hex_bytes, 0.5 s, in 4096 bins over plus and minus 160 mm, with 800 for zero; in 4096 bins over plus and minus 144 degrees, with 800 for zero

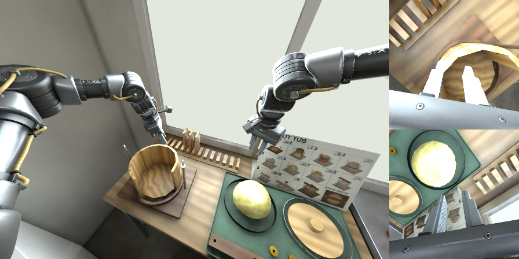R 235 368 344, 1 100 -1, -65 1 76, 25. L -153 435 478, 25 97 5, 23 -1 -97, 30. Base. Camera 683, 0 62 79, 100 0 0

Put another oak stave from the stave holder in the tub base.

800800800800800800C5CC22428A458857FD605BA3800800800
